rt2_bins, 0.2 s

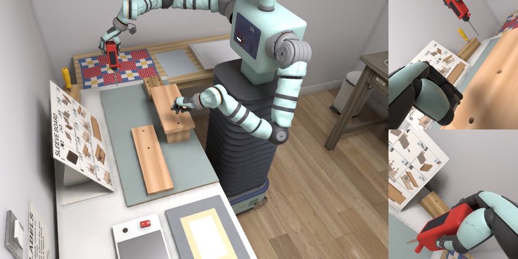R 612 -214 1163, 1 0 -100, 99 -17 1, 35, tips 12 13 104, 19 61 105, 3 61 106. L 436 112 1029, 23 -26 -94, -80 51 -33, 0, tips 18 -37 68, 14 -40 104, 5 -37 62. Base. Camera 800 982 1867, -33 -63 -70, -91 41 5

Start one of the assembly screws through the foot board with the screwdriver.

0 117 124 128 128 128 138 191 128 128 128 128 128 128 128 128 128 128 128 128 128 128 128 255 128 128 128 128 128 128 128 128 128 128 128 128
